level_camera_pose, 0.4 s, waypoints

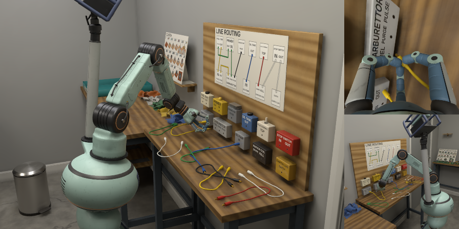R 174 671 1889, 77 63 -13, -62 78 11, 7, tips 0 -8 129, 13 3 131, -12 3 131. Base. Camera 714, -1 29 96, 100 2 0
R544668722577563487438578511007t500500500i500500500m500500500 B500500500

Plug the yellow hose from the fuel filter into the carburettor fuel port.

R544668722577563489437577509000t500501500i488498492m512498492
